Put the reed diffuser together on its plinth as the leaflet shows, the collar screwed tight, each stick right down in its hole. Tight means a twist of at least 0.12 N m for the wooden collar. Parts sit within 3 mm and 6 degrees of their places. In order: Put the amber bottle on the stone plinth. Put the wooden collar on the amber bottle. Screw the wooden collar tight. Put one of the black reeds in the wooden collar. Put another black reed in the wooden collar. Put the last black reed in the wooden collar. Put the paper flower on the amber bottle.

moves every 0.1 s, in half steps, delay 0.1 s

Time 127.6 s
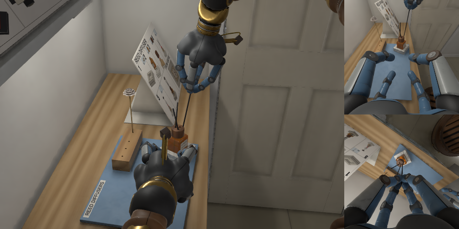C532 R517619492484597515468509406000t500490680i510500680m499509680r490500679e604545554 L502645434509541591573435522060t500540679i540500679m500460679r460500679e491596268

R497500511501496501500
R495500507501496501500
R498500504
hold
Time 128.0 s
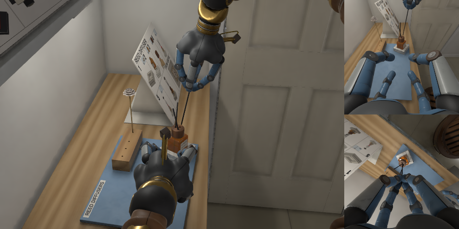C532 R516619495482597515472510405000t500490680i510500680m499509680r490500679e606545554 L502645434509541591573435522060t500540679i540500679m500460679r460500679e491596268

R501498499t500506497m501491495r505499498
hold
hold
hold
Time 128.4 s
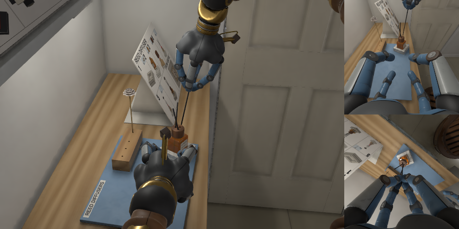C532 R516619496482597516472510405000t500490680i510500680m500509680r490499680e606545554 L502645434509541591573435522060t500540679i540500679m500460679r460500679e491596268

R501500499
R501502499501498501500
R503506500
R503508500501500501500
R503506500500500503500
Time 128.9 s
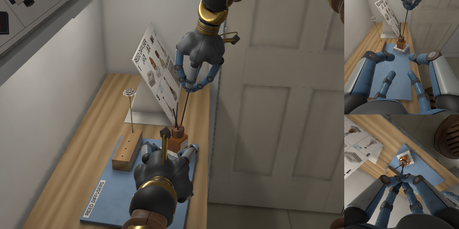C532 R516620496481597516473510404000t500490680i510500680m500509680r490499680e607546554 L502645434509541591573435522060t500540679i540500679m500460679r460500679e491596268

R501504499500500503500
hold
hold
hold
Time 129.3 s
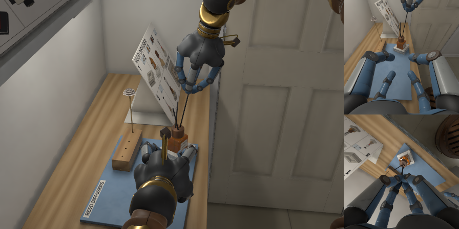C532 R516622496480597516472510404000t500490680i510500680m500509680r490499680e607547554 L502645434509541591573435522060t500540679i540500679m500460679r460500679e491596268

R501502499
R500504500
R500504500
R501506499
R501508499
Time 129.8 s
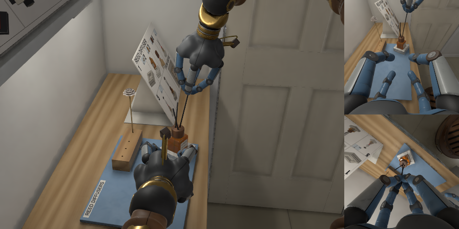C532 R516622496480597516472510404000t500490680i510500680m500509680r490499680e607548554 L502645434509541591573435522060t500540679i540500679m500460679r460500679e491596268

R500510500
R500512500
R500514500
R499514499
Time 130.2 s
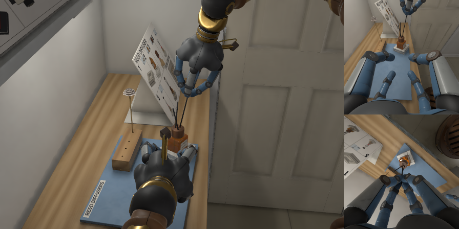C532 R516625497480597516472510404000t500490680i510500680m500509680r490499680e607549555 L502645434509541591573435522060t500540679i540500679m500460679r460500679e491596268

R499512499
R500508500
R500504500
R501502499i495500498m500491495r505501498
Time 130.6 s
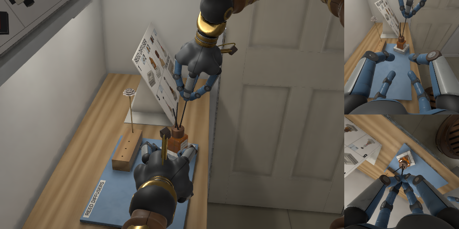C532 R515628497480597516472510404000t500490680i510500680m500509680r490499680e607551555 L502645434509541591573435522060t500540679i540500679m500460679r460500679e491596268

hold
hold
hold
R501500499
R500502500
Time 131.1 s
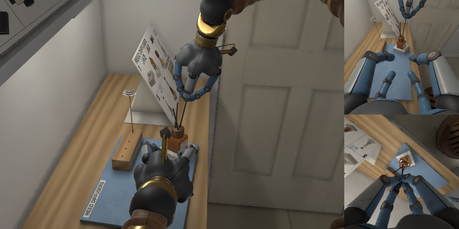C532 R515629497480597516472510404000t500491680i510500680m500510680r490500680e607552555 L502645434509541591573435522060t500540679i540500679m500460679r460500679e491596268

R500504500
R500508500
R500512500
R501516501
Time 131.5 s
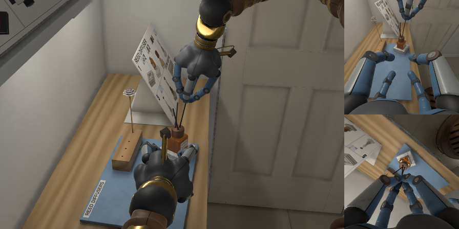C532 R515630497480597516472510404000t500491680i510500680m500510680r490500680e606553555 L502645434509541591573435522060t500540679i540500679m500460679r460500679e491596268

R501518501
R501518501e493506498
R500518500
R499518501
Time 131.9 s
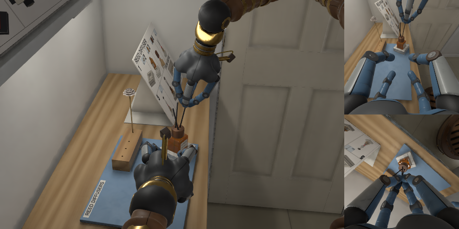C532 R514635498480597516472510405000t500491680i510500680m500510680r490500680e606555555 L502645434509541591573435522060t500540679i540500679m500460679r460500679e491596268

R500518500
R500518500
R497520500
R497520500
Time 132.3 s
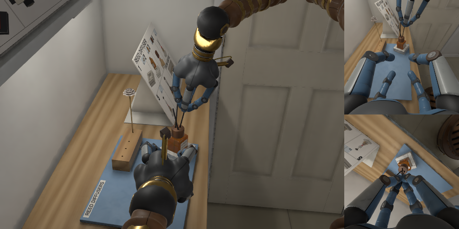C532 R514639499480597516472510404000t500491680i510500680m500510680r490500680e606557555 L502645434509541591573435522060t500540679i540500679m500460679r460500679e491596268

R499516501r505499497
R499514501
R500512500
R501510499
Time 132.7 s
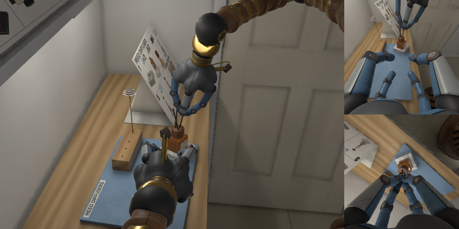C532 R513643499480597516472510404000t500491680i510500680m500509680r490499680e606560555 L502645434509541591573435522060t500540679i540500679m500460679r460500679e491596268

R500508500
hold
R500506500
hold
hold
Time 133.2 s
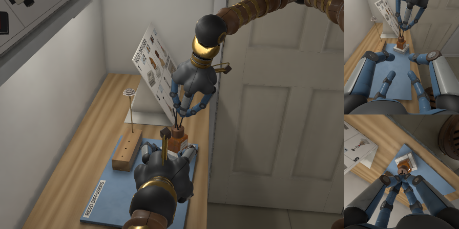C532 R513644499480597516472510404000t500490680i510500680m499509680r491499679e605561555 L502645434509541591573435522060t500540679i540500679m500460679r460500679e491596268

hold
R501502499
R501500499
R501498499
R503496497
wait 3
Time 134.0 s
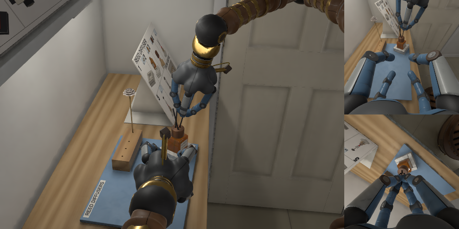C532 R513644499480597516472510404000t500490680i510500680m499509680r491499680e606561555 L502645434509541591573435522060t500540679i540500679m500460679r460500679e491596268

R501498499501500499500t500505498i496501498m500494497r503501498
Rt500502499i499500499m500498499r501500499
Rt500499500i501500500m500501500r499500500
Ri501500500
Rt500498500i502500500m500501500r498500500
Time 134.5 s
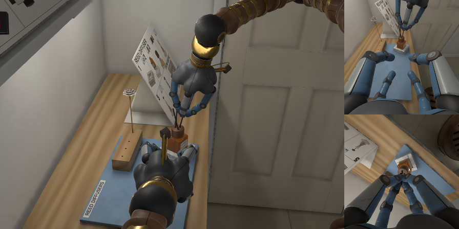C532 R513644499481597517472511405001t500490680i511500680m499510680r489499680e605561555 L502645434509541591573435522060t500540679i540500679m500460679r460500679e491596268

Rt500497500i503500500m500502500r498500500
Rt500495499i506500499m500506499r495500499
Rt500494499i506500499m500507499r494500500
Rm501506499
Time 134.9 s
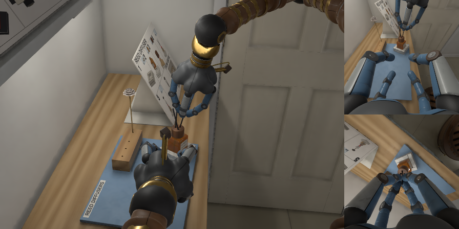C532 R513644499481597517472511405009t500485679i515500679m499514679r486499679e605561555 L502645434509541591573435522060t500540679i540500679m500460679r460500679e491596268

Rt500498500i502500500m501503500r497501500
hold
hold
R504488496
R506476495
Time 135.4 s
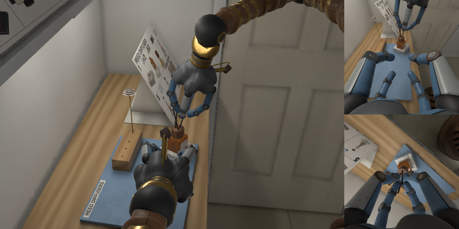C532 R513644499481597517472511405017t500482679i518500679m500518679r482500679e605561555 L502645434509541591573435522060t500540679i540500679m500460679r460500679e491596268

R506472495
R504474496
R504472496e496480498
R505474493t500498500i502500500m500502500r498500500e497480500
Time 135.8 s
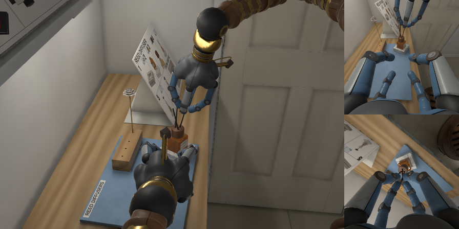C532 R514639499480597517472511405017t500482679i518500679m500518679r482500679e606558555 L502645434509541591573435522060t500540679i540500679m500460679r460500679e491596268

R502482496t500492500i508500500m500508500r492500500
R499492499500502500500t500487500i513500500m500513500r487500500
R491494502497506500500t500484500i517500500m500517500r483500500
R488496505496508498500t500483500i518500500m500518500r482500500
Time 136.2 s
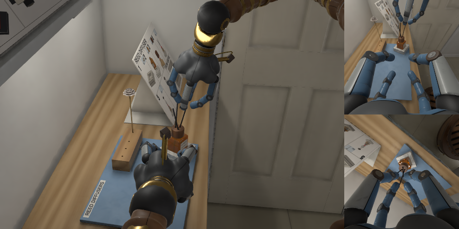C532 R514635498481597517472511405031t500474679i525500679m500525679r476500678e605555555 L502645434509541591573435522060t500540679i540500679m500460679r460500679e491596268

R484492512496510498500t500483500i518500500m500518500r481500501
R478490517496510498500t500483499i518500500m500518500r481500500
R476488521497512497500t500487500i515500500m500515500r485500500
R475488526497514497500
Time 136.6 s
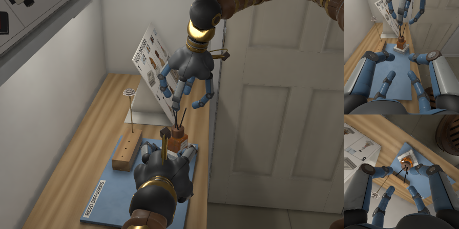C532 R510634501483597515465508407075t500452679i546500679m500546679r453500679e604555555 L502645434509541591573435522060t500540679i540500679m500460679r460500679e491596268

R472488528494514497500t500497500
R469488528494514497500e483498499
R470488527496514498500e478492496
R469488525496514498500
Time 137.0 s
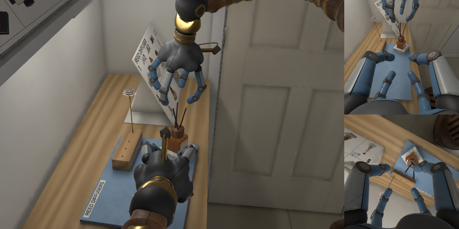C532 R503631507487598512455506411092t500444679i556500679m500556679r444500679e600555554 L502645434509541591573435522060t500540679i540500679m500460679r460500679e491596268

R469488523496514498500
R468488521496512498500
R467490517496512498500
R465492515496514498500
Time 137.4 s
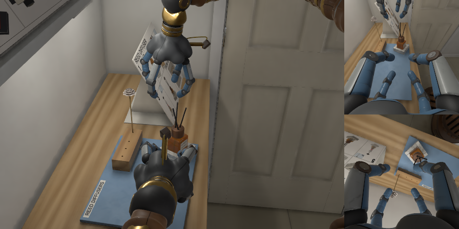C532 R496629513490599510447503416092t500444679i556500679m500556679r444500679e596554553 L502645434509541591573435522060t500540679i540500679m500460679r460500679e491596268

R464496511494514497500
R463500507494514497500e458500489
R462504500496514498500e458504489
R463504498497512500500e457510488
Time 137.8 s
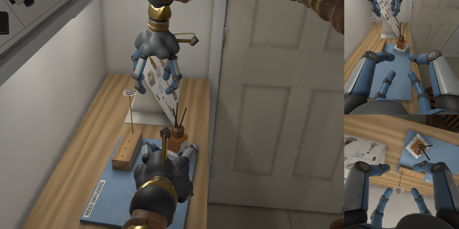C532 R489628515494600506439501421092t500444679i556500679m500556679r444500679e588555552 L502645434509541591573435522060t500540679i540500679m500460679r460500679e491596268

R479504498499506499500
R496502498500502500500
hold
hold
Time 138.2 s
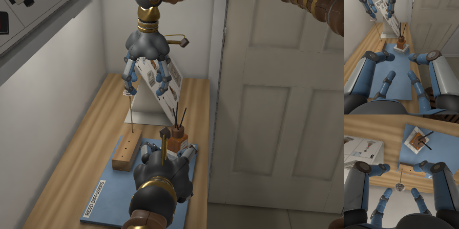C532 R483630515496600505433501425092t500444679i556500679m500556679r444500679e583556550 L502645434509541591573435522060t500540679i540500679m500460679r460500679e491596268

R485506498499506499500
R463514498496512498500t500503500i497500500m500497500r503500500
R453522499494512497500i496500499m500496499r504500499
R456526502496512498500t500503499i495500499m500495499r505500499
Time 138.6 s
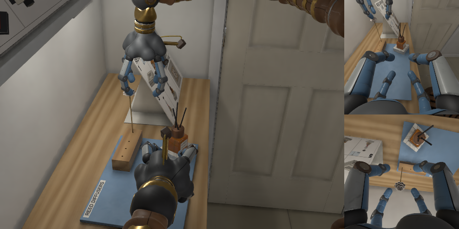C532 R480631515496600504431500428092t500444679i556500679m500556679r444500679e579558549 L502645434509541591573436522060t500540679i540500679m500460679r460500679e491596268

R464524502497510500500t500504500i496500500m500496500r504500500e458514484
R474520504499508499500t500502500i498500500m500498500r502500500
R483512505500506500500t500502500i497500500m500497500r503500500
R490506504t500503501i497500501m500497501r503500501
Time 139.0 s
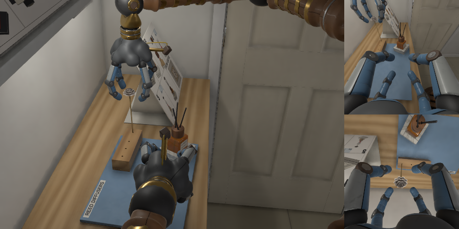C532 R470637516499600500425500434081t500450678i550500678m500550678r450500678e571561546 L502645434509541591573435522060t500540679i540500679m500460679r460500679e491596268

R496502501t500502500i498500500m500498500r502500500
Rt500503499i496500499m500496499r504500499
Rt500501500i499500500m500499500r501500500
Rt500503499i496500499m500496499r504500499
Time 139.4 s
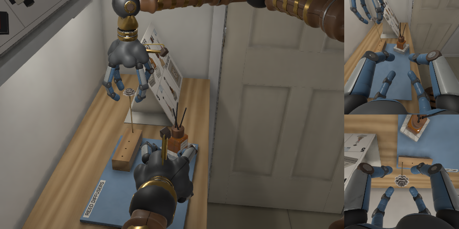C532 R469638517499600500424499435076t500452678i547500678m500547678r453500678e570562545 L502645434509541591573435522060t500540679i540500679m500460679r460500679e491596268

Rt500501501i499500501m500499501r501500501
Rt500504501i496500501m500497501r503500501
Rm500497501r503500501
Rt500505500i495500500m500495500r505500500
Rt500506500i494500500m500494500r505500500
Rt500506500i494500500m500495500r505500500
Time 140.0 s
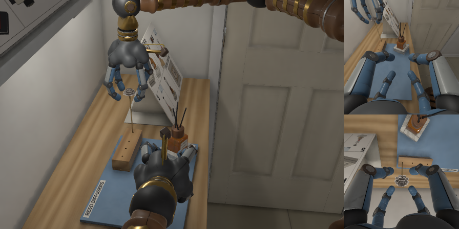C532 R469638517498600501424499435065t500458679i542500679m500542679r458500679e570562545 L502645434509541591573435522060t500540679i540500679m500460679r460500679e491596268

Rt500506500i494500500m500495500r505500500
Rt500506500i494500500m500495500r505500500
Rt500506500i494500500m500495500r505500500
Rt500506500i494500500m500494500r505500500
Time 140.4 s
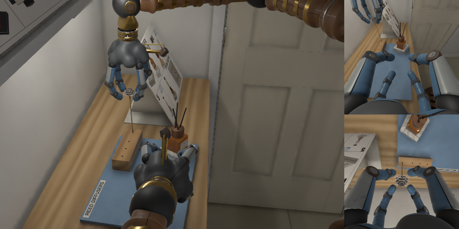C532 R469638517498600501424499435051t500466679i535500679m500536679r464500679e570562545 L502645434509541591573435522060t500540679i540500679m500460679r460500679e491596268

Rt500506500i494500500m500494500r506500500
Rt500506500i494500500m500494500r506500500
Rt500503500i494500500m500494500r506500500
Rt500500499i499500499m500499499r506500499
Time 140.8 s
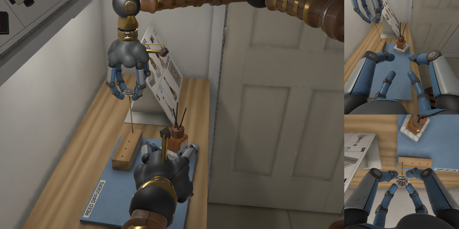C532 R469638517498600501424499435039t500472679i529500680m500530679r469500679e570562545 L502645434509541591573435522060t500540679i540500679m500460679r460500679e491596268

Rt500504498i495500498m500496498r503500499
Rt500508497i491500496m500492496r506500497
Rt500506498i492500497m500493498r504500498
Rr504500498
hold
Rm500493497
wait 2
R503496497
R506494497499500501500
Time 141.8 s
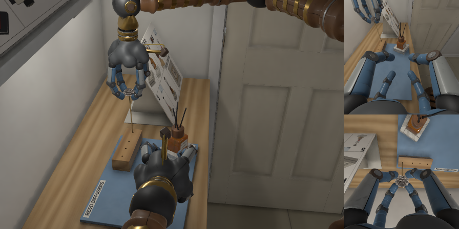C532 R469638517498600501424499435036t500474679i528500680m500529680r472500679e570562545 L502645434509541591573435522060t500540679i540500679m500460679r460500679e491596268

R507490499500500503500
R509488498501500504500
R510488496501500504500
R513486496500500506500
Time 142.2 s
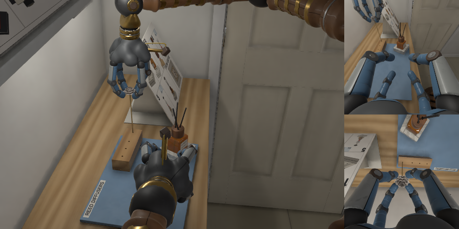C532 R469637517496600501424498435036t500474679i528500680m500529680r472500679e572562546 L502645434509541591573435522060t500540679i540500679m500460679r460500679e491596268

R513484496500500506500
R511484498500500506500
R511484498501500504500
R511484498503500506500
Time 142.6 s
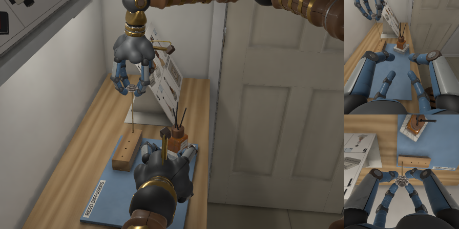C532 R471634517493600501424495435036t500474679i528500680m500529680r472500679e577561548 L502645434509541591573435522060t500540679i540500679m500460679r460500679e491596268

R513482496501500507500
R516480497500500506500e518494508
R517480495501500507500e519492507
R517478495501500507500e522492507
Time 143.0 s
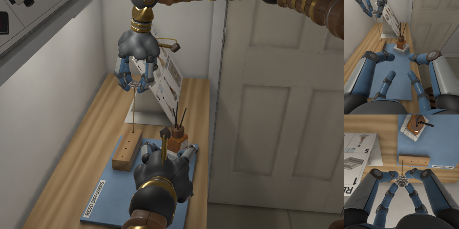C532 R474630516487599502424492435036t500474679i528500680m500529680r472500679e582560550 L502645434509541591573435522060t500540679i540500679m500460679r460500679e491596268

R517478495501500507500e522494507
R517478495501500507500
R516482497500500506500
R514488498500500506500
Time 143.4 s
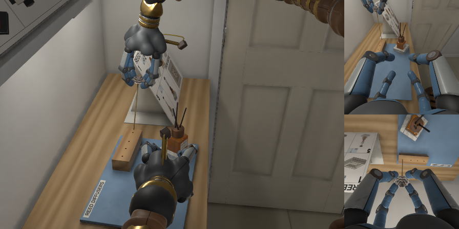C532 R477626516481598503425488435036t500474679i528500680m500529680r472500679e588558552 L502645434509541591573435522060t500540679i540500679m500460679r460500679e491596268

hold
hold
hold
hold
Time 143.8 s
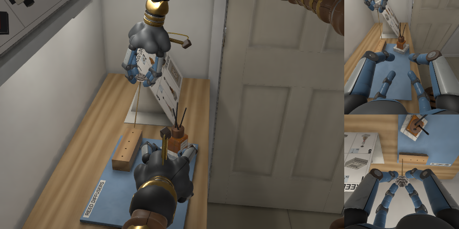C532 R479624516479598503425486435036t500474679i528500680m500529680r472500679e591558552 L502645434509541591573435522060t500540679i540500679m500460679r460500679e491596268

hold
R506494497
R507490496
R510484493501498499500
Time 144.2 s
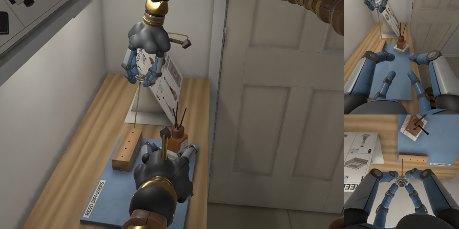C532 R479624516479598503425486435036t500474679i528500680m500529680r472500679e591558552 L502645434509541591573435522060t500540679i540500679m500460679r460500679e491596268

R516478491
R522468488500496497500
R526460487500496497500
R531452480500494497500e508470500
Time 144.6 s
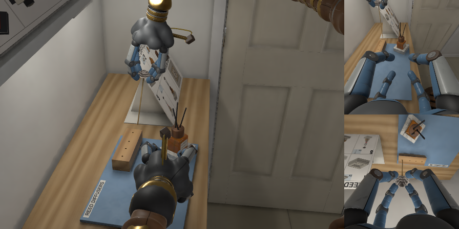C532 R482620514480598503426487434036t500474679i528500680m500529680r472500679e592555553 L502645434509541591573435522060t500540679i540500679m500460679r460500679e491596268

R535444476500494497500e510462499
R539440475500494497500m501493497r505499497e513464499
R539442475499494496500r506499497e509468498
R538446476500492494500i492499497m502492497
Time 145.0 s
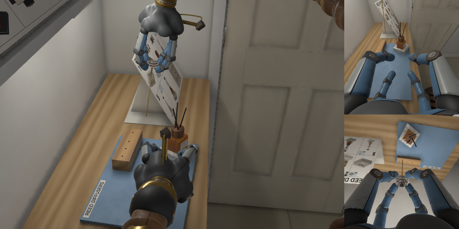C532 R489608510481598503429488431036t500474679i528500680m500529680r472500679e596548553 L502645434509541591573435522060t500540679i540500679m500460679r460500679e491596268

R538454479500492494500t500505498
R538462479499494496500
R534468480499494496500i492500496m501492496r506500497
R531476483500492497500
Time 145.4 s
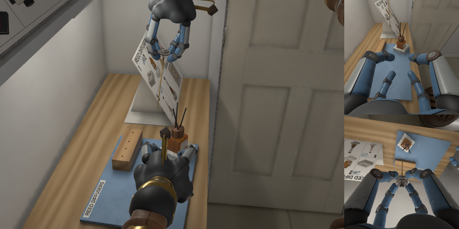C532 R498598505484599502432491427036t500474680i528500680m501529680r472500679e600542553 L502645434509541591573435522060t500540679i540500679m500460679r460500679e491596268

R528484483500492497500e503488497
R525494486500494494500e501490499
R522500488500494494500t500502499m499498500r502500500e500498500
R519508491500494497500i500500501m499501501r499500501e500504500
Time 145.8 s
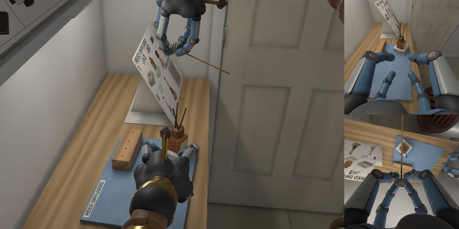C532 R504595502487599502436493423025t500478678i521500676m501522676r477500676e603539553 L502645434509541591573435522060t500540679i540500679m500460679r460500679e491596268

R516514494500492497500r500500501
R513520496499492496500m499500500
R510524496500494494500
R509526498502494496500m500499500
